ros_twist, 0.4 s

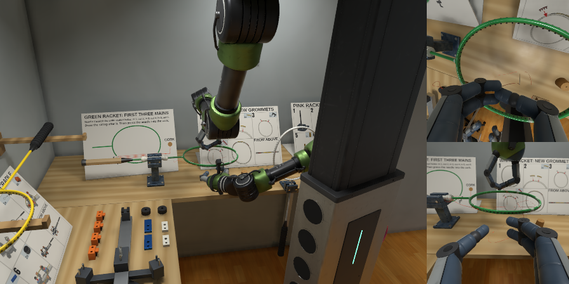R 417 99 910, 92 -30 -24, -28 -95 10, 29, tips 0 -24 145, 12 22 146, -12 22 146. L 571 47 934, -2 23 -97, -16 -96 -22, 0, tips 0 4 128, 12 -3 129, -12 -3 130. Base. Camera -555 660 1561, 79 -45 -42, -49 -87 3

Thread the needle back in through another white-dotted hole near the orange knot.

right_twist: {linear: {x: 0.000, y: 0.000, z: 0.000}, angular: {x: 0.00, y: 0.00, z: 0.00}}
right_gripper: {position: 0.029}
right_thumb: {thumb_x: 0.000, thumb_y: 0.000, thumb_z: 0.000}
right_index: {index_x: 0.000, index_y: 0.000, index_z: 0.000}
right_middle: {middle_x: 0.000, middle_y: 0.000, middle_z: 0.000}
left_twist: {linear: {x: -0.013, y: 0.010, z: 0.108}, angular: {x: 0.19, y: 0.00, z: 0.24}}
left_gripper: {position: 0.000}
left_thumb: {thumb_x: 0.000, thumb_y: 0.000, thumb_z: 0.000}
left_index: {index_x: 0.000, index_y: 0.000, index_z: 0.000}
left_middle: {middle_x: 0.000, middle_y: 0.000, middle_z: 0.000}
cmd_vel: {linear: {x: 0.000, y: 0.000}, angular: {z: 0.000}}
